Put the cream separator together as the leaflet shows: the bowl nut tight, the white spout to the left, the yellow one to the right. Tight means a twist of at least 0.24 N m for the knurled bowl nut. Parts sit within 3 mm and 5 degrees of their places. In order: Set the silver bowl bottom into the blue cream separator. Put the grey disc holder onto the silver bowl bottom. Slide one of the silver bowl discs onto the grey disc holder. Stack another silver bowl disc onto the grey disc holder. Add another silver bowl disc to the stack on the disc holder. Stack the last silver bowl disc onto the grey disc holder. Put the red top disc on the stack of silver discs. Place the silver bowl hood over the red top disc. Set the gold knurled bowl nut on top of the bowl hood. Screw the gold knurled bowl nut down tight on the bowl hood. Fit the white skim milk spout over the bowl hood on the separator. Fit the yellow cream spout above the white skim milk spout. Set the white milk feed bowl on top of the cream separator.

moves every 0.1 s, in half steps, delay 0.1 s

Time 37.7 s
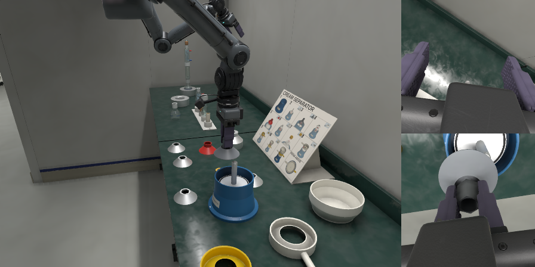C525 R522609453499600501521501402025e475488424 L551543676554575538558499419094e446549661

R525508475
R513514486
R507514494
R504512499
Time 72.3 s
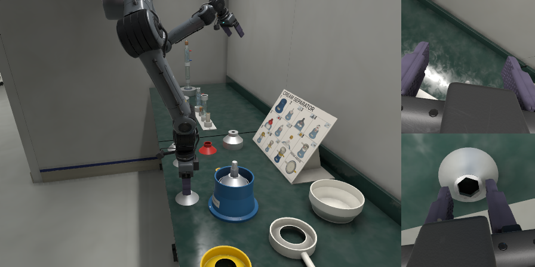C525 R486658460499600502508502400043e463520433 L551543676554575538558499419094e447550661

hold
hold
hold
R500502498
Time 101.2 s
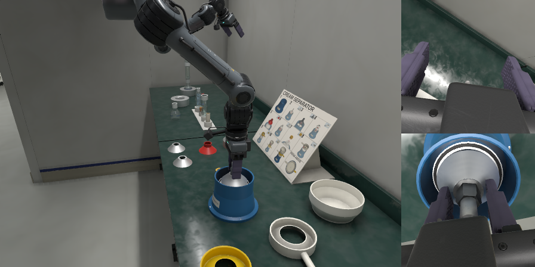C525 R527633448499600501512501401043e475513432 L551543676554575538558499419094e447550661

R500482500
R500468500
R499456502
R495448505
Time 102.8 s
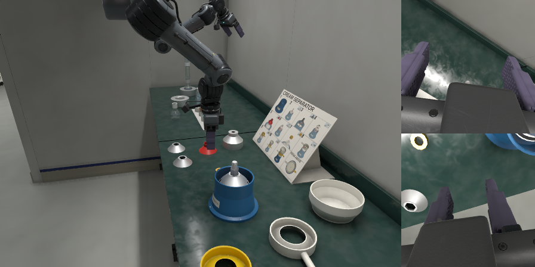C525 R507623479499600501503501400043e471509429 L551543676554575538558499419094e447550661

R464526559
R463526557500504500500
R463526557
R463528557500504500500
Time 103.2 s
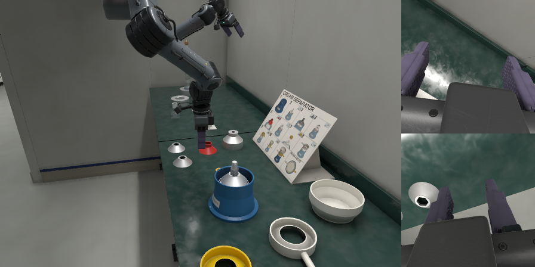C525 R499628493499600501500501400043e469519434 L551543676554575538558499419094e447550661

R463530557
R463528557500504500500
R463526557
R464526559500502500500e492538531
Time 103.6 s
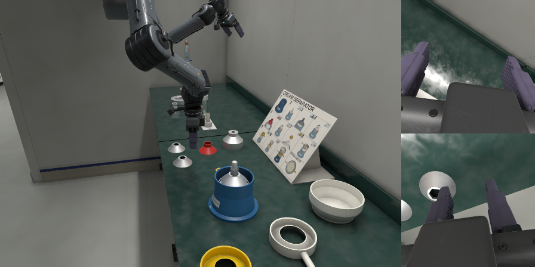C525 R491635505499600501497501400043e465530440 L551543676554575538558499419094e447550661

R464526559500504500500
R466528558
R463530557500504500500
R469536549
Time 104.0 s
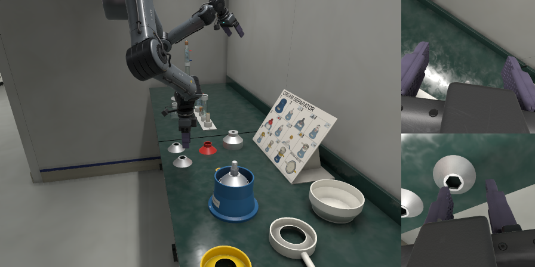C525 R483641518499600501495501400043e463538448 L551543676554575538558499419094e447550661

R477540537
R485546520
R491548506
R496544501
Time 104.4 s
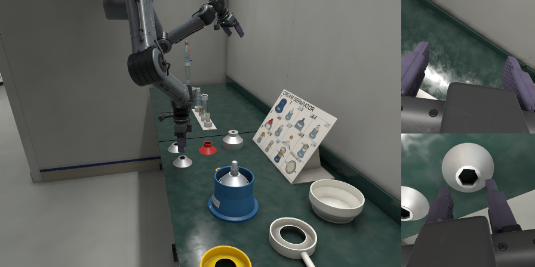C525 R478651525499600500494500400043e461545455 L551543676554575538558499419094e447550661

R500536500
R502526501
R500516500
R500508498
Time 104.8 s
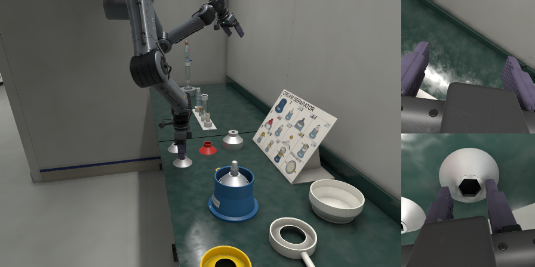C525 R478658526499600501494501400043e461547459 L551543676554575538558499419094e447550661

hold
hold
hold
R500502498502502500500
R500506498
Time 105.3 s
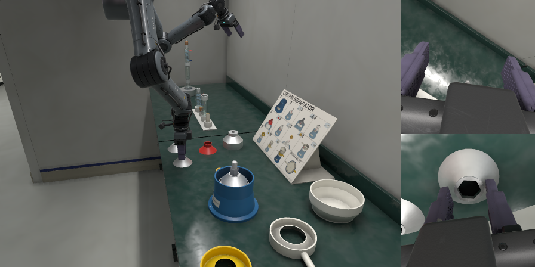C525 R478659525500600501493501400043e461547459 L551543676554575538558499419094e447550661

R500506498500500500500
R500504500
hold
R500502500
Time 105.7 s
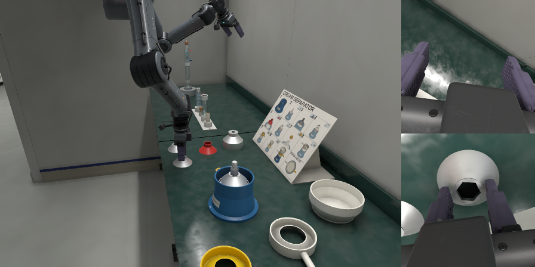C525 R478660525500600501493501400043e461547459 L551543676554575538558499419094e447550661

R500502500
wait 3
R500502500500500500497
hold
hold
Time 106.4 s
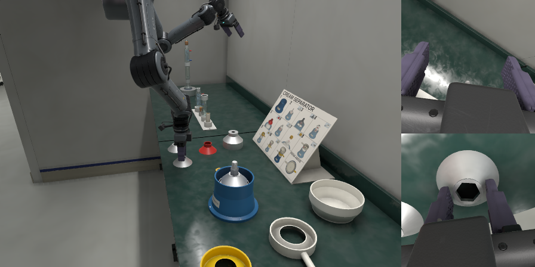C525 R478660525500600501493501400043e461547459 L551543676554575538558499419094e447550661

hold
hold
R500500500500500500497
hold
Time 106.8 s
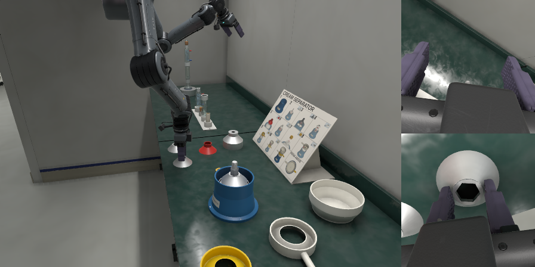C525 R478660525500600501493501400040e461547459 L551543676554575538558499419094e447550661

R500500500500500500497
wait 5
R500498500
R500496500
R500494500e508498498
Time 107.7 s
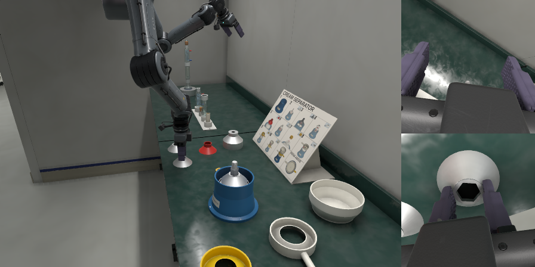C525 R478660525500600501493501400036e461547459 L551543676554575538558499419094e447550661

R500492500
R500490500
hold
R500498500
